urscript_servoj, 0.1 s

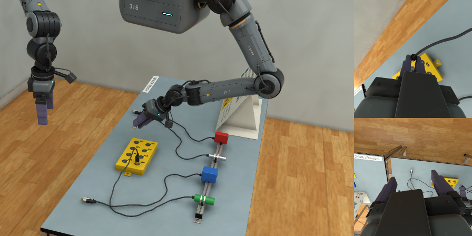R joints 98 23 -113 87 -70 8 -144, 531 -133 325, 0 1 -100, -88 -47 -1, 94. L joints -3 42 -83 116 6 -31 -51, 102 -25 113, 16 -66 -73, -70 44 -56, 15. Torso joints 675. Base. Camera 1582 741 1069, -81 -33 -48, -42 91 8
servoj([1.7059, 0.4009, -1.9682, 1.5152, -1.2209, 0.1453, -2.5169]) # right
rq_move(0) # right
servoj([-0.0570, 0.7300, -1.4562, 2.0219, 0.1091, -0.5408, -0.8928]) # left
rq_move(214) # left
set_torso([0.675])
set_base([0.000, 0.000, 0.0000])

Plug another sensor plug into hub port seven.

servoj([-0.0660, 0.7512, -1.3393, 2.0255, -0.0429, -0.5394, -0.4642]) # left
rq_move(255) # left
